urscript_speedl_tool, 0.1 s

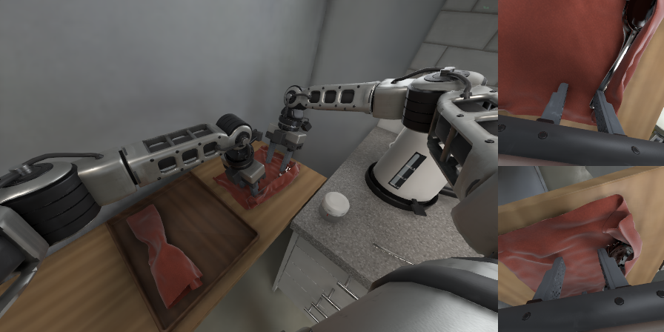R 88 423 435, -24 92 -31, 71 -5 -70, 48. L -1 425 335, 15 99 8, 71 -5 -70, 38. Base. Head -22 45. Camera 442, 0 71 71, 100 0 0

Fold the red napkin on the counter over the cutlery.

speedl(in_tool([-0.025, -0.001, -0.075, 0.01, 0.03, 0.09]), a=5) # right
rq_move(137) # right
speedl(in_tool([0.003, 0.001, -0.074, 0.00, 0.00, 0.00]), a=5) # left
rq_move(174) # left
set_base([0.000, 0.000, 0.00])
set_head([0.00, 0.00])
